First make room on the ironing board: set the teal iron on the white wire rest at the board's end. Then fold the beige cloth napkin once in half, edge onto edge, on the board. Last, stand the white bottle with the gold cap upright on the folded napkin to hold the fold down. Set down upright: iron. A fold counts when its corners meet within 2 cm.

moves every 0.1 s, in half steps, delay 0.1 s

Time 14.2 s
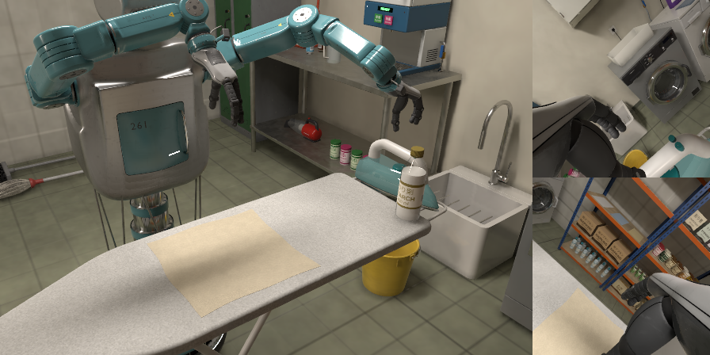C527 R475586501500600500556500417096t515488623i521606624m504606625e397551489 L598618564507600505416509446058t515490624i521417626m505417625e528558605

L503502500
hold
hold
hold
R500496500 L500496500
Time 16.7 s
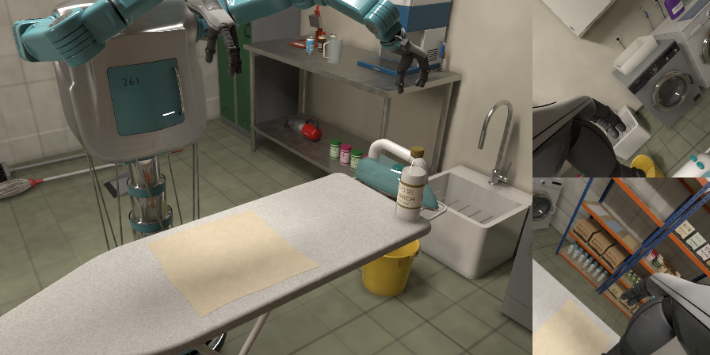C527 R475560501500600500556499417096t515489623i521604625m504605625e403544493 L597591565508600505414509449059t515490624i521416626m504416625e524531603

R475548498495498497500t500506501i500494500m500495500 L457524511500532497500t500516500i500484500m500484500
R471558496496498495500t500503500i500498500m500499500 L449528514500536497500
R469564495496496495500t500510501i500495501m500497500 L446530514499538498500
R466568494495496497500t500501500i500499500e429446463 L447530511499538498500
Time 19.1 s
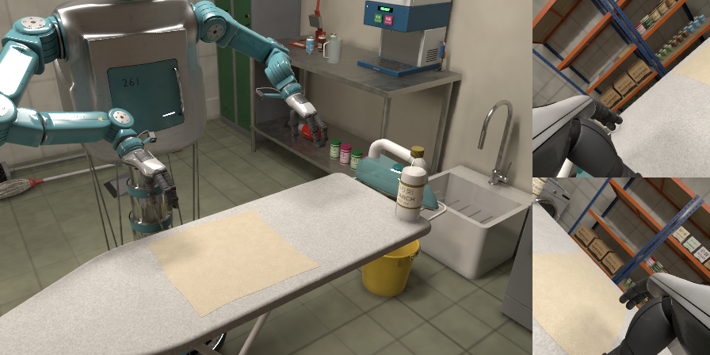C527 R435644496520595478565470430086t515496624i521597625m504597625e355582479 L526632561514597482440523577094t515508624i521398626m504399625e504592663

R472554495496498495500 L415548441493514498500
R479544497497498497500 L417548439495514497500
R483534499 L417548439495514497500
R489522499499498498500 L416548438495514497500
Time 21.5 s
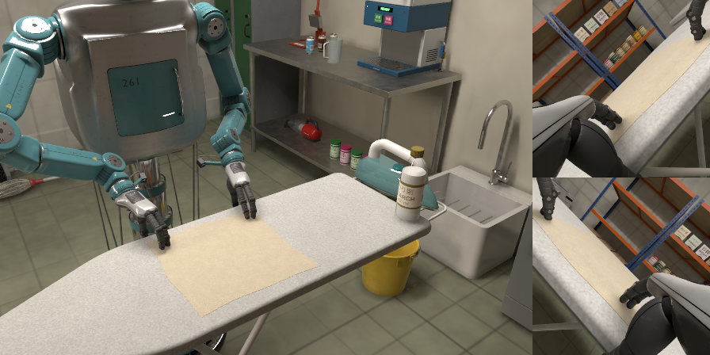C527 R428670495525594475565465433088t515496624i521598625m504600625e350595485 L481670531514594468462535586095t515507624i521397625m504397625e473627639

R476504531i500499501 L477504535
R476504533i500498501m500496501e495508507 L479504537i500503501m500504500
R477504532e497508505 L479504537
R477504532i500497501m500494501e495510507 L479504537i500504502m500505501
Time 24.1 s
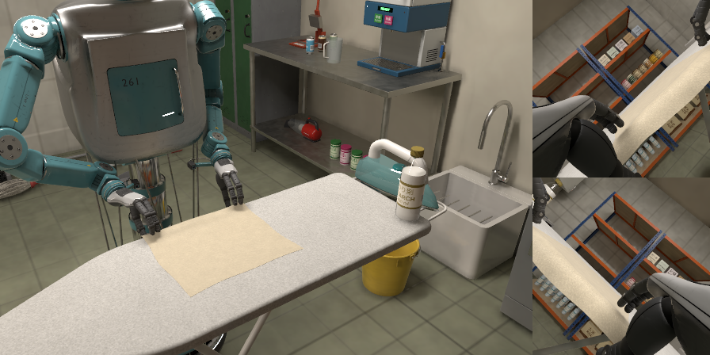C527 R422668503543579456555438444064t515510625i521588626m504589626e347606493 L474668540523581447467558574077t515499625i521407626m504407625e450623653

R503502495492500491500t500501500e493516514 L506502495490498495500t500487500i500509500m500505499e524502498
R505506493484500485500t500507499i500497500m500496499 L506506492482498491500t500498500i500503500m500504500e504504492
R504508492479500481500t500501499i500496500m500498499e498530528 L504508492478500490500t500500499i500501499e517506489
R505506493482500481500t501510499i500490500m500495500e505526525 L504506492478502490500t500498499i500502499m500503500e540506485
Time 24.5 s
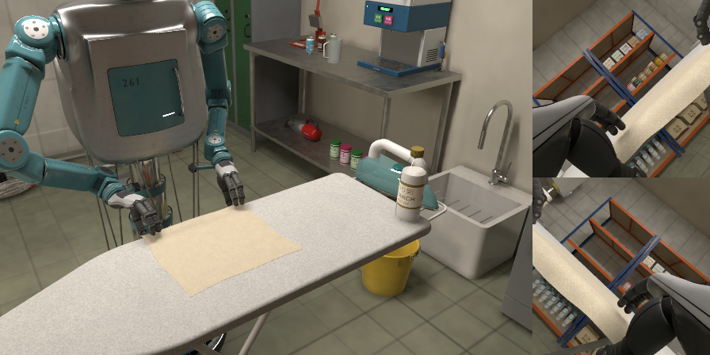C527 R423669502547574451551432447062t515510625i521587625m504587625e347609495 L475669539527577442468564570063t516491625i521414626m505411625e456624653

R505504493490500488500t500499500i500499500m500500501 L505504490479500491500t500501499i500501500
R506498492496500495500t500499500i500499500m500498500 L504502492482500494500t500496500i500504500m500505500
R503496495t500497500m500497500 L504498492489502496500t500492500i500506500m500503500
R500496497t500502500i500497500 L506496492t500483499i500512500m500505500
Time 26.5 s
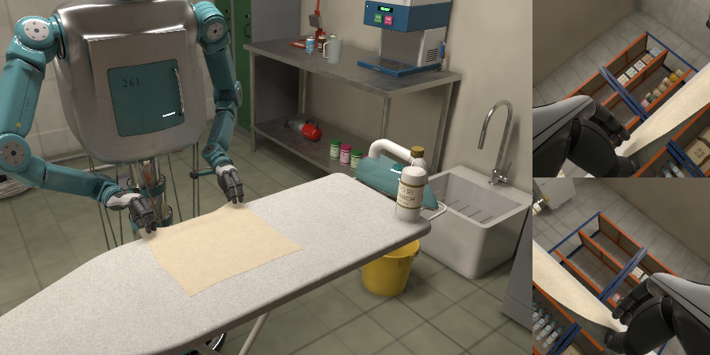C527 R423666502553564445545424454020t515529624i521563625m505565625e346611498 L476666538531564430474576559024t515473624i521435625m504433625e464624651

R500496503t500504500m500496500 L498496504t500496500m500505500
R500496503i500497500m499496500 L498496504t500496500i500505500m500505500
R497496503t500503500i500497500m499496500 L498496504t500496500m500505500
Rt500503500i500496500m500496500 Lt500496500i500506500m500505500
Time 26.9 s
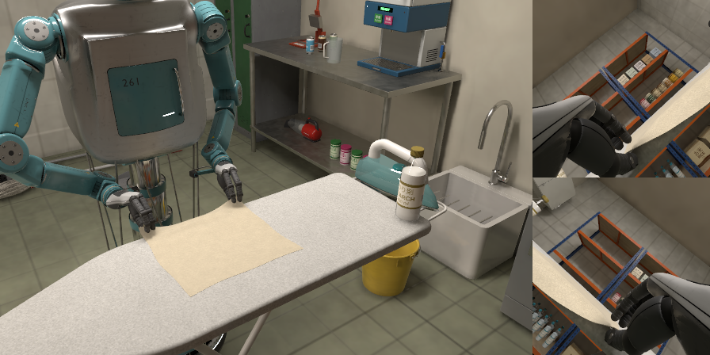C527 R422665502553564445545424454012t515533624i521559625m504560625e344611498 L476665539531564430474577559014t515469624i521441626m504440625e464623652

R497498503t500503500i500496500m500496500 L498498504t500496500i500506500m500505500
R497498503t500503500i500496500m500495500 L498498504t500496500i500506500m500505500
Rt500503500i500496500m500495500 Lt500496500i500506499m500505500
Rt499503500i500496500m500495500 L500498500t500496500i500506498m500505500
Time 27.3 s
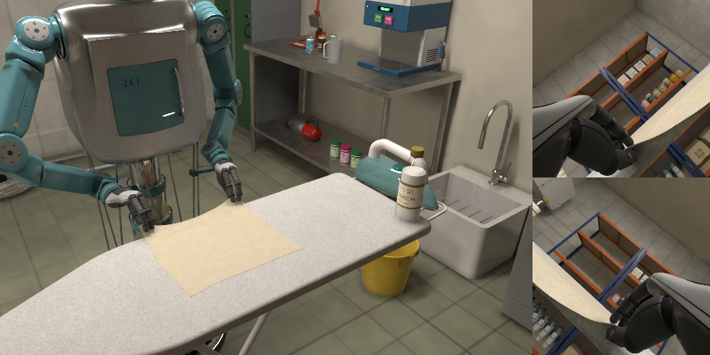C527 R422665503553564445545424454004t516536624i521555625m504555625e344611498 L475665540531564430474576559003t515464624i521447626m504446625e464623653

R500500500t499503500i500496500m500495500 Lt500495500m500506500
Rt500504500i500495499m500495500 Lt500494500m500506499
Rt500505500i500494499 Lt501489497i499507498m501505498
R500496500 L500496500t502475490i498516494m501509495
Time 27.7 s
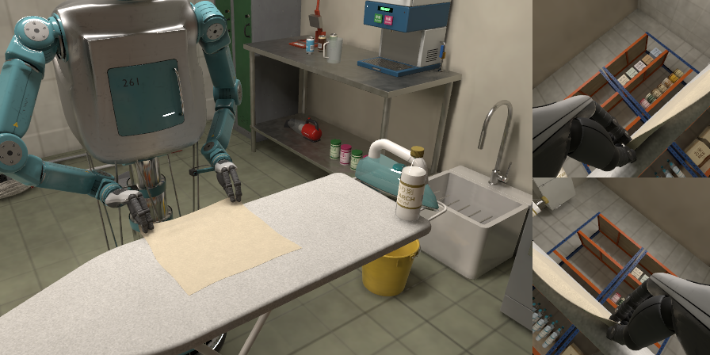C527 R422665503553564445545424454000t515537625i521552626m504550626e344611498 L475665540531564430474576559000t515463626i521450625m504450627e464623653

R503484497t501515495i499490496m501493497 L502486496t504464482i497524488m501513492
R505472493t503528488i497481492m501489494 L505472493t504463481
R505462490t504536482i496475488m502486492 L506462492i498523488e478498508
R505458490i496476488 L505458490e475498508
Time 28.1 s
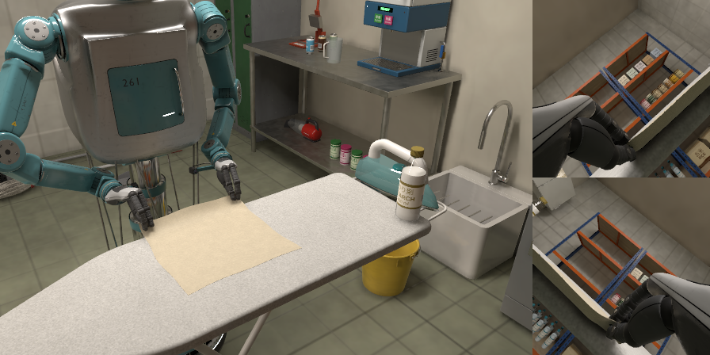C527 R422662502553564445545424454000t515538625i522551626m503548626e343610497 L476662539531564430474576559000t516462625i521451625m505452625e463623654

R505462490t504535482m503489493 L506462492t504465482
R505470493t504536482i496477488 L505470493
R503484497 L503484497
hold
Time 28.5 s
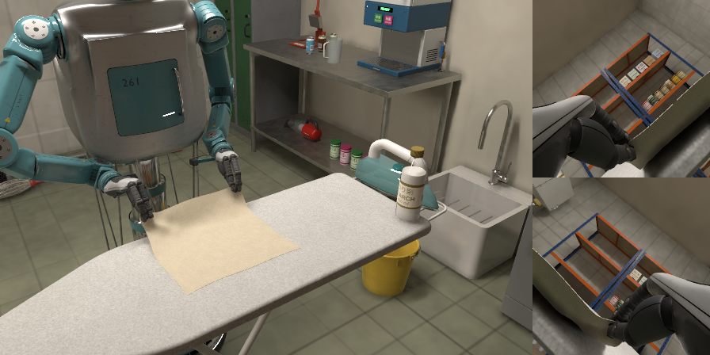C527 R423654501553565445545424454000t515539625i522550625m503546625e341606494 L477654537531565430474576559000t516461625i521452625m506452625e459622655

hold
hold
hold
R500498497 L502498499500498500500
R508490488504500505500 L508490488505498503500
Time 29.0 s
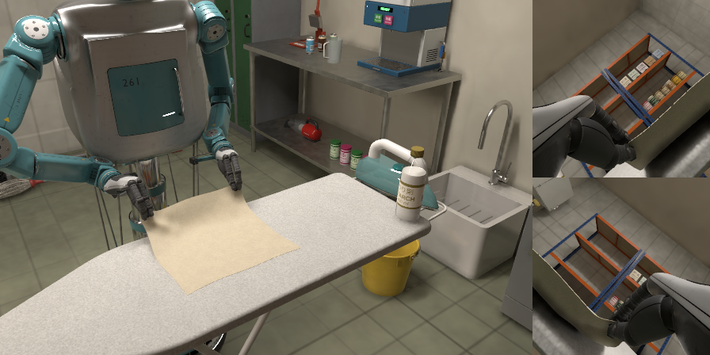C527 R423653501553564445545424454000t515540625i522550626m504547625e341606494 L477653537531564430474576559000t516461625i521452625m506452625e458622655

R515480477508502509500 L516480479511498507500e456512482
R519474470512502511500 L522470471512498505500e503512476
R523470468513502512500t504535482 L524466467514498507500e575510471
R526468465513502512500 L524468464518498509500
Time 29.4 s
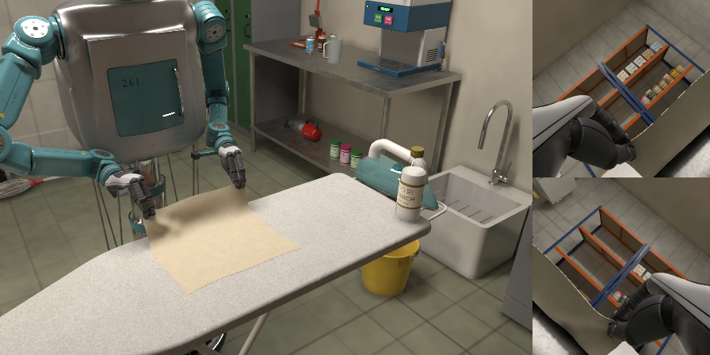C527 R426649496549571449549429449000t515540625i522550626m504547626e341602491 L480649532530570435470571563000t516461625i521452625m506452625e455624652

R527466461514504514500e509460471 L527470461522498510500
R534460447521504519500e514446464 L535462449526498512500
R544460434525504523500e520438462 L545460436531498515500
R550472426528504526500e528438465 L550474426535496517500
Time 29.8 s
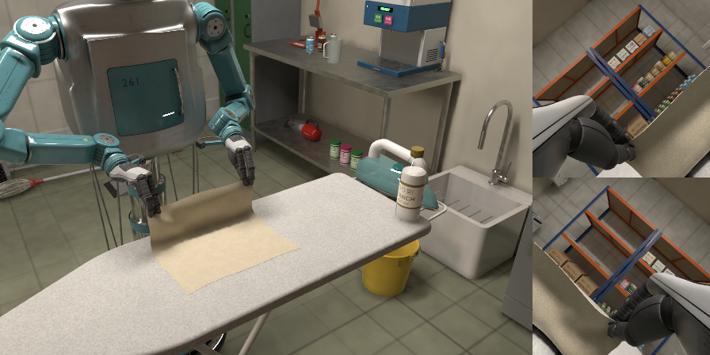C527 R433642487538582458555443439000t515540625i522551626m504547626e343594485 L487642523525582448464558573000t516461625i521451625m506452625e476626641

R553492423529504525500i496475487e539446472 L553492423535496517500
R552512425528504524500 L553512423534496518500
R550528426527504522500 L552530425531496518500
R550542429525504521500 L550544429527496516500
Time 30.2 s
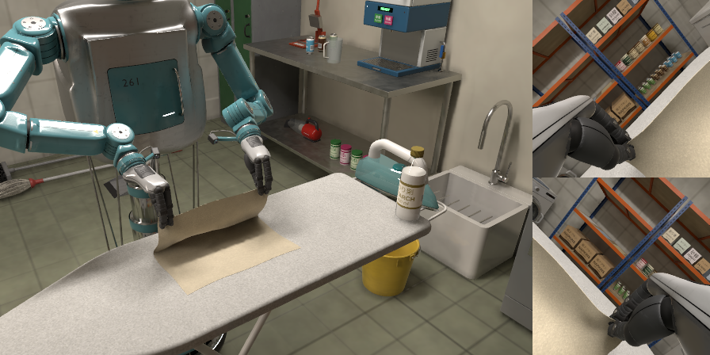C527 R443642472522594475561466428000t515541624i522551626m504547626e350583479 L497642508515594471456533584000t516460625i522451625m506451626e490624616

R547554431524504519500 L548554433526496515500
R542560435521504519500e574494503 L545558436524496513500
R541560437520504517500 L544558437522496513500
R537554442519504516500 L540556442520496512500
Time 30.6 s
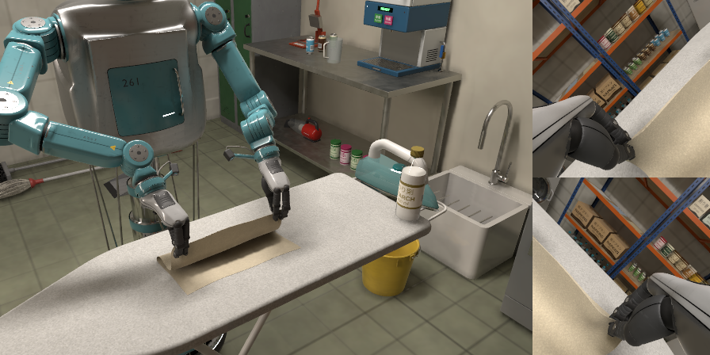C527 R453653459508599491562488423000t515541624i522552626m504547626e363581479 L507653495506599489452512587000t515460624i522451625m506451626e492619596

R531550453514502514500 L532550452516498510500e502458425
R517540470508502509500t504533483 L519540470511498507500
R505530488 L509530489
R497520497 L500520500
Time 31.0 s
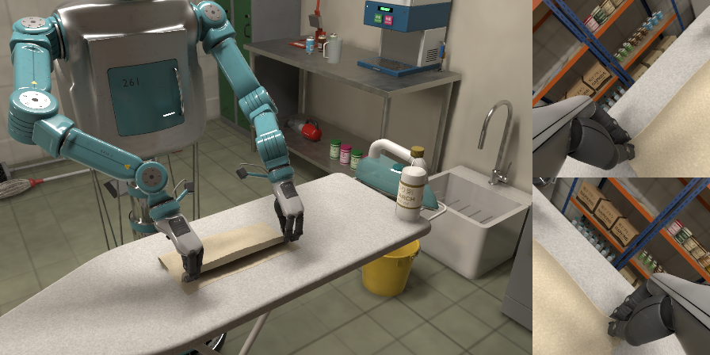C527 R458662451500600500561500421000t516542624i522552626m504547626e377582482 L512662487500600500451500587000t515459624i522451625m506450626e493611581

hold
hold
L502502499
R497506500
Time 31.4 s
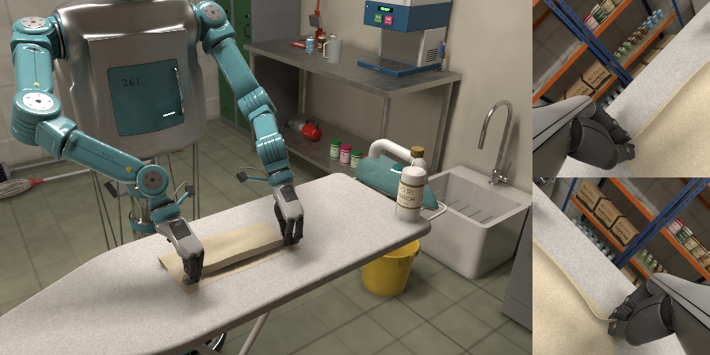C527 R458663451500600500561500421000t516542624i522552626m504547626e378583483 L512664487500600500450500587000t515459624i522451625m506450626e492611580

Lm499514492
Rt503527486i497478489m501492494 Lt504472486i497519490m499511493
Rt501510494i498494496m501504498 Lt502489494i499504497m499499497
Rt500491500i499507499m500515501 Lt500508500i500488501m498487499
Rt500485501i500514500m501516501 Lt500514501i499484500m499487500
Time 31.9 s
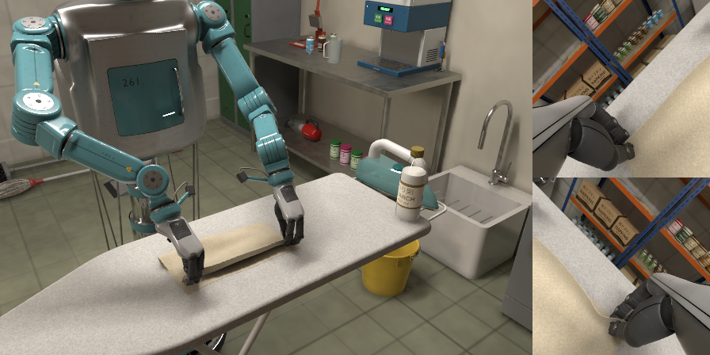C527 R458663451500600500561500421000t515542623i521555626m503550625e378583483 L512664487500600500450500587000t515459623i522449625m505447626e492611580

Rt500482502i500513499m502516500 Lt500515501i499483500m499486500
Rt500490501i500508500m501508500 Lt500509501i500491500m500493500
Rt500497500m501503500 Lt500503500i500498500
Ri500499500
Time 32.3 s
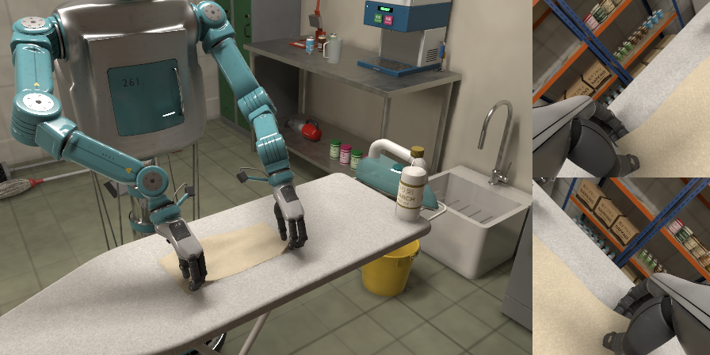C527 R458663451500600500561500421026t515526625i521567625m504567625e378583483 L512664487500600500450500587026t515473625i521432625m504433625e492611580

Ri500499500 Lt500499500
hold
R503500495 L503498495
R510498484 L511498485
R516496476 L516496476
R518494474 L518496474
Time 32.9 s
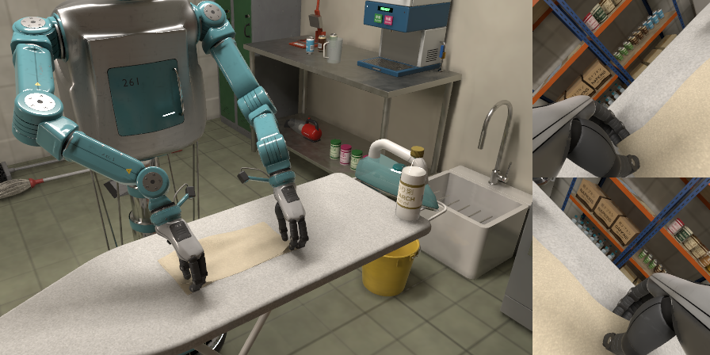C527 R459663449500600500561500421025t515527624i521566625m504567626e379583483 L513663485500600500450500587024t515473625i521434625m504433625e492610579

R516486479 L515484477
R511472482 L510470484
R507456489 L506458492
R500448497 L503448497
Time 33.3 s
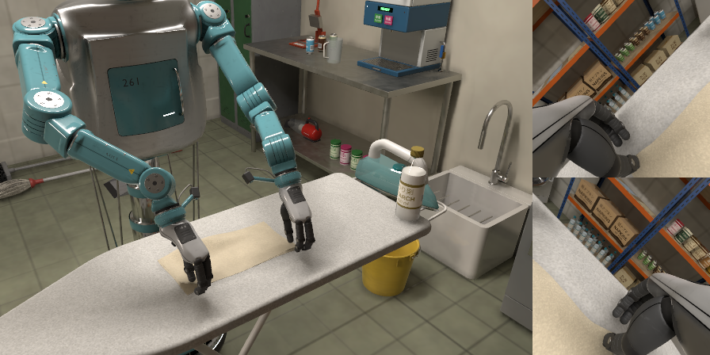C527 R462660445500600500561500421025t515527624i521566625m504567626e383582485 L516660481500600500450500587024t515473625i521434625m504433625e492606573

R493440511e475460477 L495440510
R485434523e464454473 L484432521
R482438526e462460477 L481440527
R485452523e471472485 L485452523
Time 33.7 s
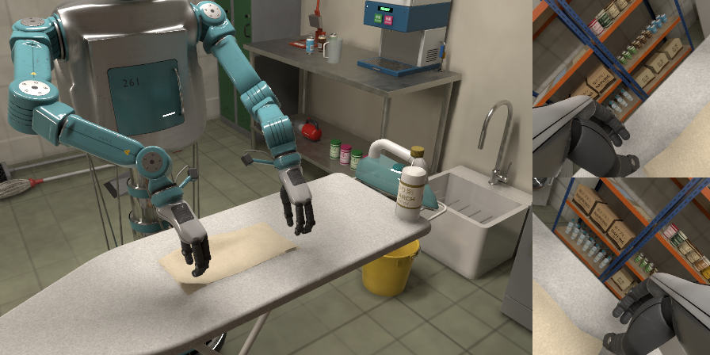C527 R461648446500600499561499421025t515527624i521566625m504567626e378575480 L515648482500600500450501587024t515473625i521434625m504433625e495606576

R489472515 L492472515
R495488507
hold
L500500500
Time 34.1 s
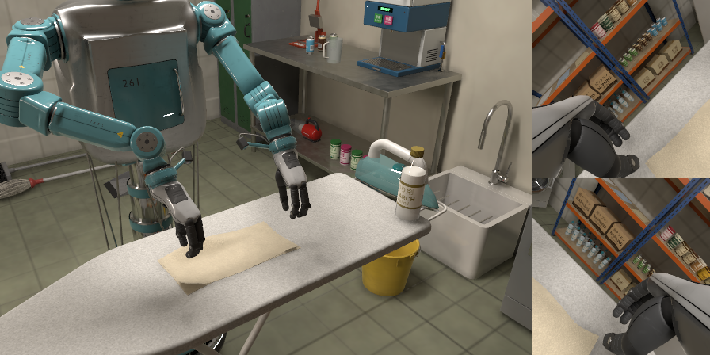C527 R458641450500600499561499421025t515527624i521566625m504567626e374571478 L513641486500600500450501587024t515473625i521434625m504433625e497606579

hold
L503496500t500503500i500497500m500497500
L512482505500498500500t500509500i500491500m500492500
L523466512499496498500t500514500i500486500m500487500
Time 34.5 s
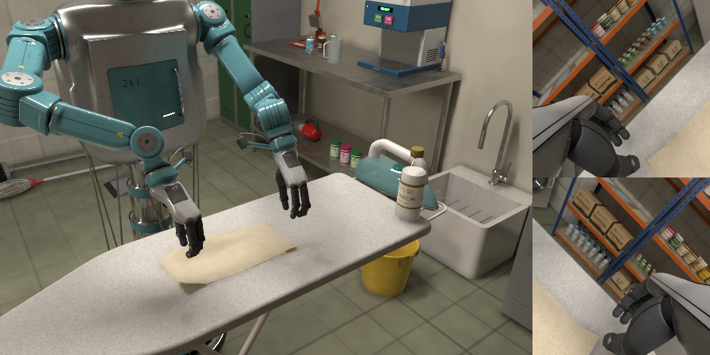C527 R458641450500600500561500421025t515527624i521566625m504567626e374571478 L513640486500600500450500587027t515474625i521432625m504432625e497606579

L538444520497494497500t500515500i500485500m500486500
L550428525497492497500
L560416528495490497500e540468516
L563416531495490497500i500499500
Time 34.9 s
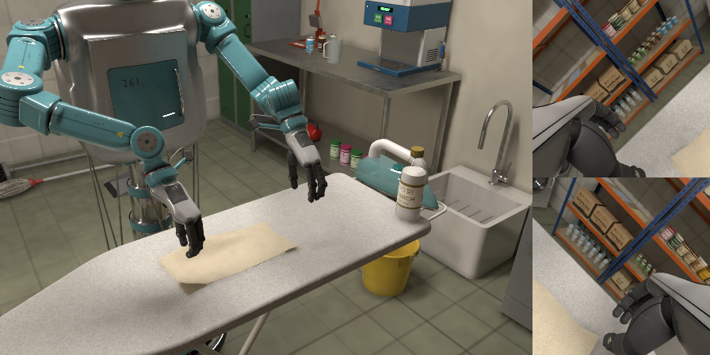C527 R458641450500600500561500421025t515527624i521566625m504567626e374571478 L522628490502600498446503584058t515490625i521416625m504417625e501603581

L569422536496490495500
L575434539496490495500
L585444541495488494500
L590456544493484495500
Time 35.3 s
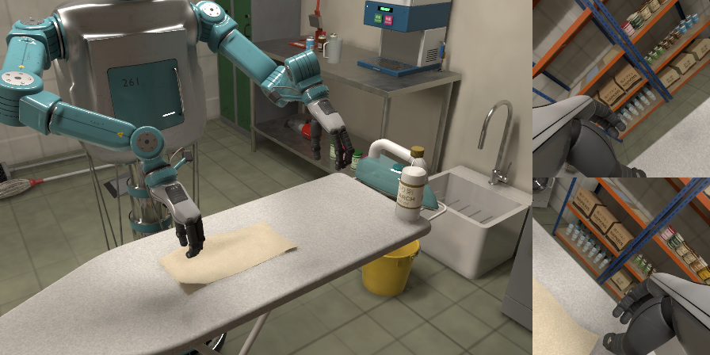C527 R458641450500600500561500421025t515527624i521566625m504567626e374571478 L537612497506600494440508580060t515491625i521416625m504416625e509597585

L593472547492482494500
L595484548494484492500
L598494551494484492500
L600498549494484492500
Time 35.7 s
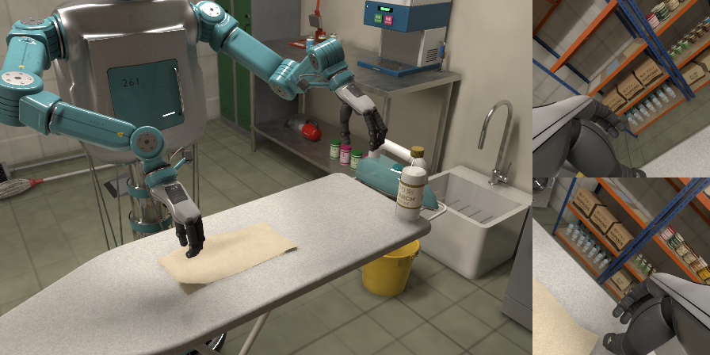C527 R458641450500600500561500421025t515527624i521566625m504567626e374571478 L557607507511599490432515572060t515491625i521416625m504416625e515594591

L600502549494484492500
L597502549492484494500
L591500546492484494500
L583500542494486492500
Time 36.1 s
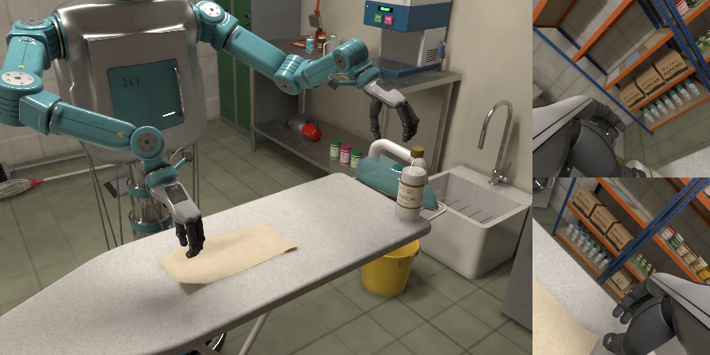C527 R458641450500600500561500421025t515527624i521566625m504567626e374571478 L578607517517598487425521562060t515491625i521416625m504416625e518592598

L564500532495490494500
L544500521497492497500
L521500509
hold
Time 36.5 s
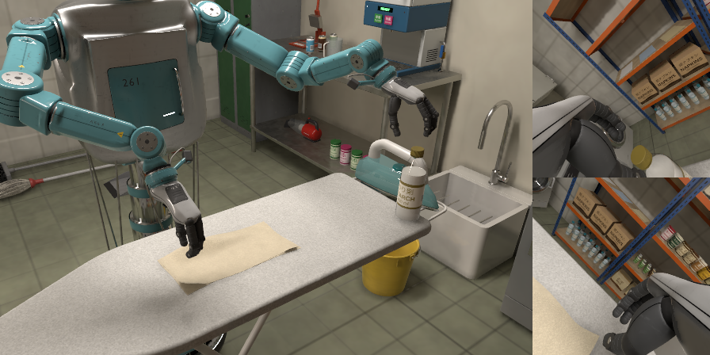C527 R458641450500600500561500421025t515527624i521566625m504567626e374571478 L590607523520597485421525556060t515491625i521416625m504416625e520590600

hold
L500500500
hold
R498512504 L500500500
R495528510499500498500
R492546515496500495500
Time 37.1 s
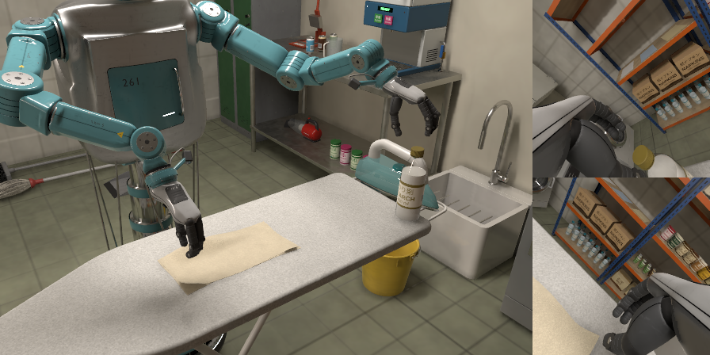C527 R458642450500600500561500421025t515527624i521566625m504567626e374571478 L590607523521597485421525556060t515491625i521416625m504416625e520589600

R489560518493500495500
R487564519493500495500
R490558516495500497500
R492544506497500497500
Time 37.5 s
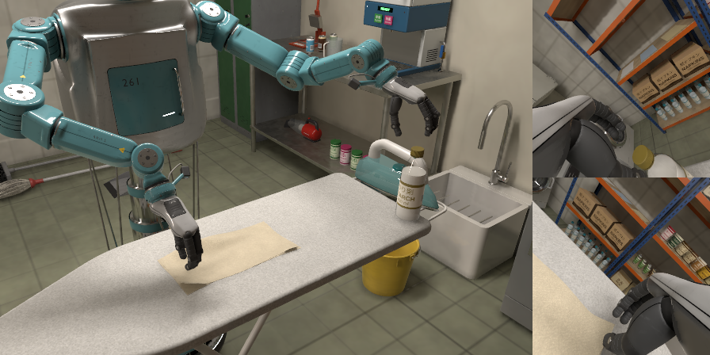C527 R456653453503600496561495421025t515527624i521566625m504567626e372578479 L590607523521597485421525556060t515491625i521416625m504416625e520589600

R496532501e502514506
R496524495e505508503
R498522491
R499522490
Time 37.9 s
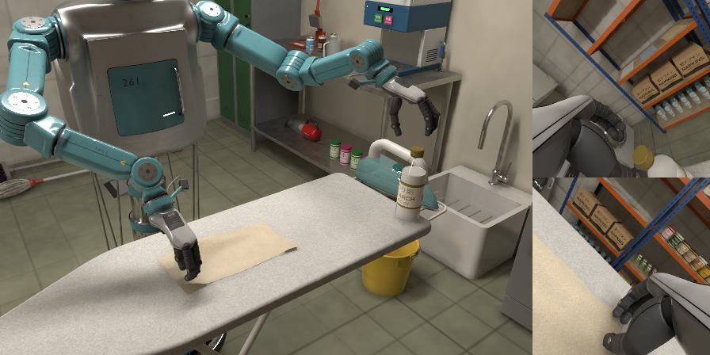C527 R455660454504600495561493421025t515527624i521566625m504567626e372582481 L590607523521597485421525556060t515491625i521416625m504416625e520589600

R499520490
R500516494
R499508498
R499494498t500501500
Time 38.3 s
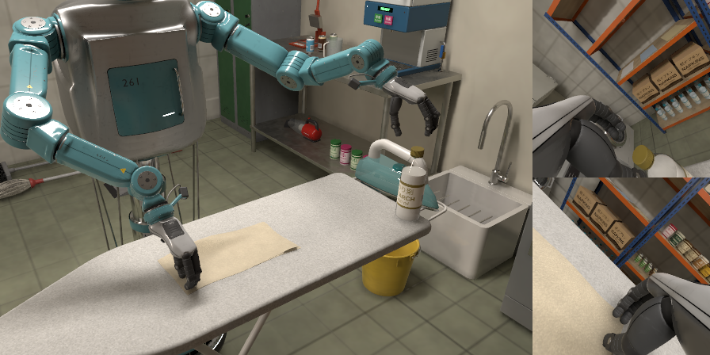C527 R455664452504600495561493421025t515526624i521566625m504567626e373584482 L590607523521597485421525556060t515491625i521416625m504416625e520590600

R499476498
R500450497
R500432500e484458482
R500432500
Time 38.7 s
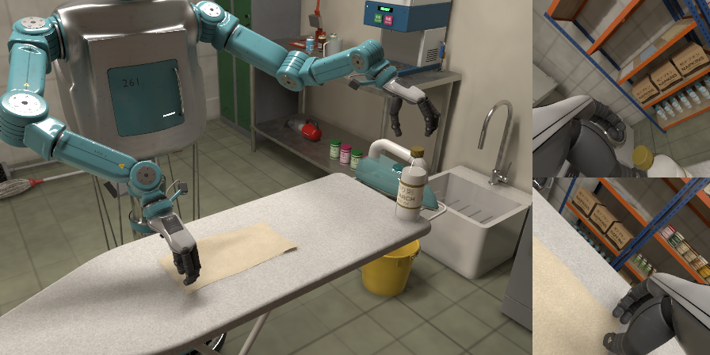C527 R455659452504600495561493421025t515527624i521566625m504567626e372582481 L590607523521597485421525556060t515491625i521416625m504416625e520590600

R500446500
R500466500
hold
hold
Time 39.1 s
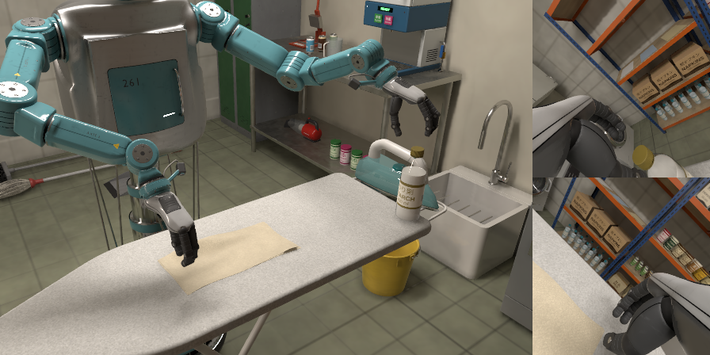C527 R455648452504600495561493421025t515527624i521566625m504567626e369575478 L590607523521597485421525556060t515491625i521416625m504416625e520590600

R500500500
hold
L500504500
L503516497t500495500i500503500m500502500
L506532495t500500499i501500500m500501500
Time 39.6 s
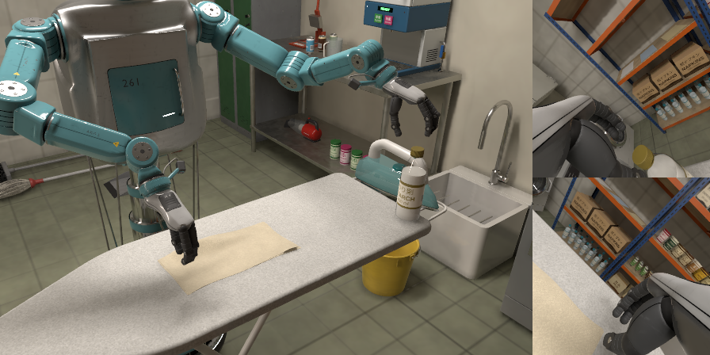C527 R455647452504600495561493421025t515527624i521566625m504567626e369575478 L590608523521597485421525556060t515491625i521416625m504416625e520590600

L509544492t500495500i500503500m500502500
L512548492t500498500m500503500
L510542494499500498500t500493500i500504500
L508534494t499500500i500501500m500501500
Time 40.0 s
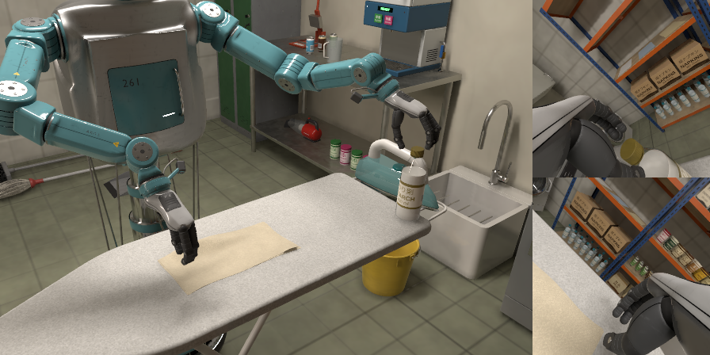C527 R455647452504600495561493421025t515527624i521566625m504567626e369575478 L592616522520597485421525556053t515487624i521419626m504419625e519591598

L506528495t500501500
L505524496
hold
L500504500
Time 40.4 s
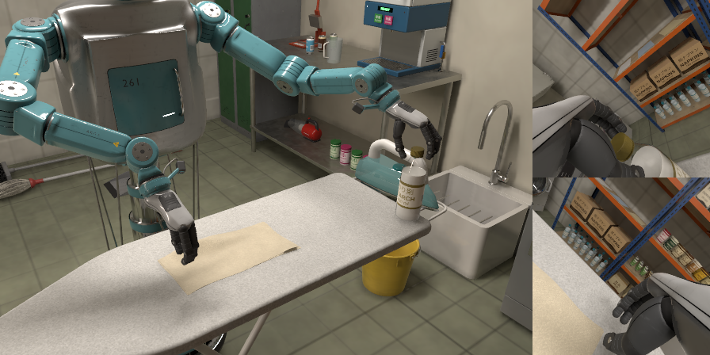C527 R455647452504600495561493421025t515527624i521566625m504567626e369575478 L593622521521597485421526556052t515486624i521420626m504419625e518593597

Lt500499500i500501500m500501500
Lt500495500i500505500m500505500
hold
Lt500495500i500505500m500505500
Lt500496500i500505500m500505500
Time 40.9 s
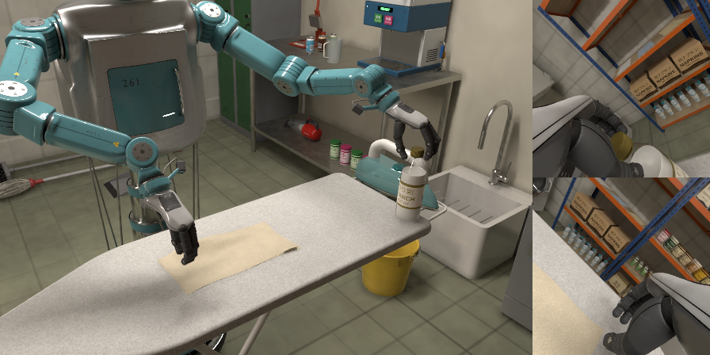C527 R455647452504600495561493421025t515527624i521566625m504567626e369575478 L593622521521597485421526556043t515482624i521424626m504424625e518593597

Lt500496500i500505500m500505500
Lt500496500i500506500m500505500
Lt500496500i500506500m500505500
Lt500496500i500506500m500505500
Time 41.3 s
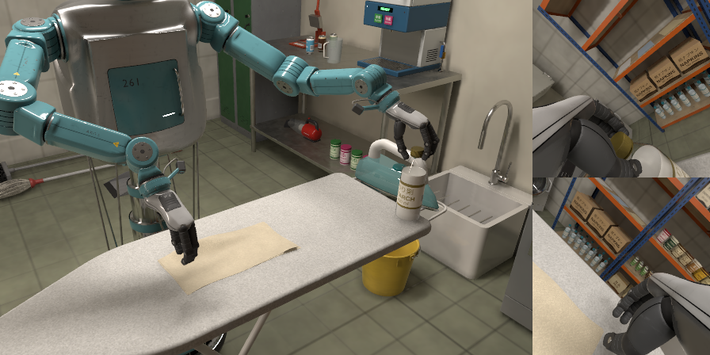C527 R455647452504600495561493421025t515527624i521566625m504567626e369575478 L593622521521597485421526556032t515478624i521431626m504430625e518593597

Lt500496500i500506500m500505500
Lt500498500i500501500m500501500
Lt500489498i500507498m500503499
Lt501478493i499513495m500506497
Lt502472490i499518493m500510496
hold
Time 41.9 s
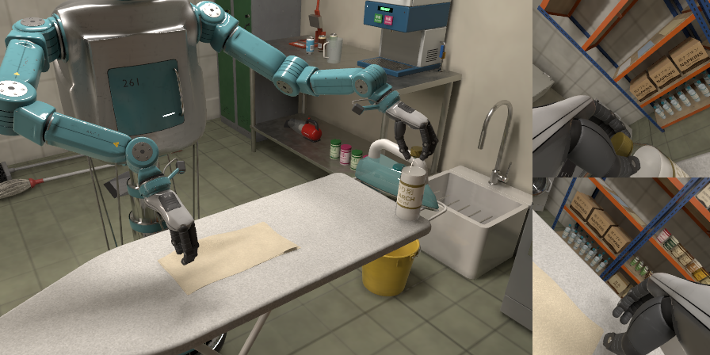C527 R455647452504600495561493421025t515527624i521566625m504567626e369575478 L593622521521597485421526556023t515473624i521436625m504433625e518593597

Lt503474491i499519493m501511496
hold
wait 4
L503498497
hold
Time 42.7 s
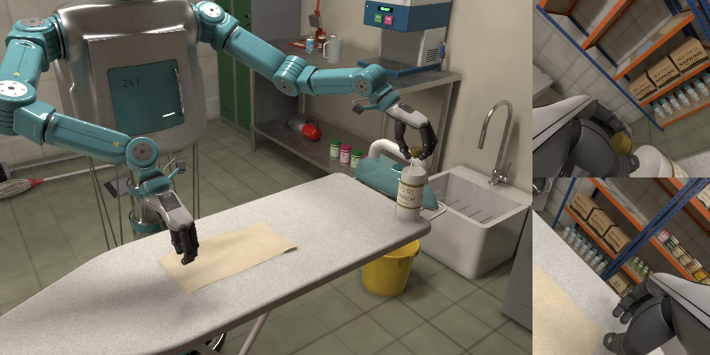C527 R455647452504600495561493421025t515527624i521566625m504567626e369575478 L593622521520597485421525556022t516472624i521436625m504434625e518592596

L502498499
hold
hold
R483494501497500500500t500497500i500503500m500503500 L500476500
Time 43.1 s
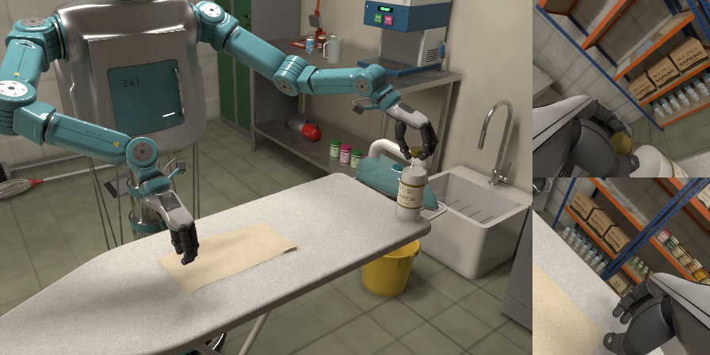C527 R455647452504600495561493421025t515527624i521566625m504567626e369575478 L594622521520597485421525556022t516473624i521436625m504434625e518592596

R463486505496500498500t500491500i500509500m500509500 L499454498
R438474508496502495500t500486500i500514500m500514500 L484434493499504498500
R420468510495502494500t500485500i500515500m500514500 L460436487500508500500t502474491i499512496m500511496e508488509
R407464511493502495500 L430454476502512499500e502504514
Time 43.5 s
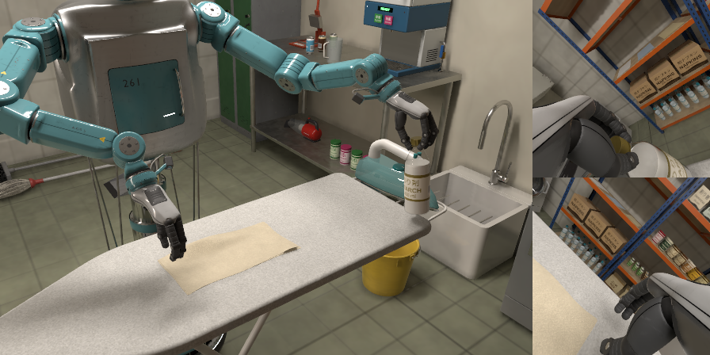C527 R446644453506599492560490421046t515517624i521577626m504578626e361574476 L591614520520597485422525558015t516469623i521442623m505436625e519591596

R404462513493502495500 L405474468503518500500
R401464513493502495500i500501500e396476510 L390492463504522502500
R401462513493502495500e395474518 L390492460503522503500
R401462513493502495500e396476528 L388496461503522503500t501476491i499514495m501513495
